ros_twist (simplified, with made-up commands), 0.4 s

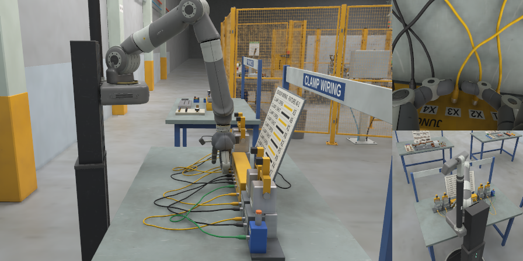R 459 -239 899, 3 -2 -100, 14 99 -1, 12, tips 0 -18 158, 30 121 160, 0 16 160, -30 122 159. Base. Camera 60 -1640 1409, 19 96 -22, 98 -19 0

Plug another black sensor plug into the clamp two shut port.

twist: {linear: {x: 0.006, y: -0.001, z: 0.005}, angular: {x: 0.01, y: -0.03, z: 0.00}}
gripper: {position: 0.012}
thumb: {thumb_x: 0.000, thumb_y: 0.000, thumb_z: 0.000}
index: {index_x: 0.000, index_y: 0.000, index_z: 0.000}
middle: {middle_x: 0.000, middle_y: -0.003, middle_z: 0.000}
ring: {ring_x: 0.000, ring_y: 0.000, ring_z: 0.000}
cmd_vel: {linear: {x: 0.000, y: 0.000}, angular: {z: 0.000}}
